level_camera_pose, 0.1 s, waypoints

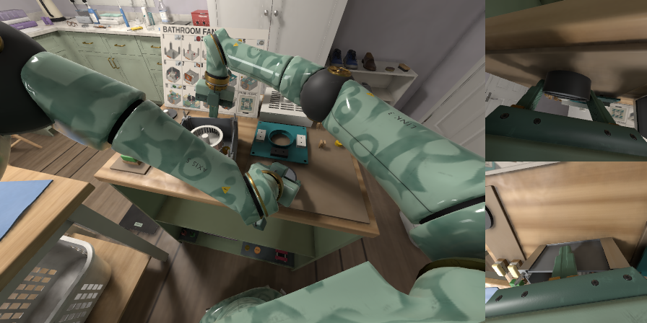R -102 338 465, -21 97 -7, 98 21 -6, 0. L 111 373 257, 45 64 62, -81 0 59, 77. Base. Head -17 50. Camera 1264, 0 77 64, 100 0 0
R474584366479597493598521494000 L528593314545564562419500559077 B500500500 E500500

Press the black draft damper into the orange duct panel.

L528594314545564562419500559067
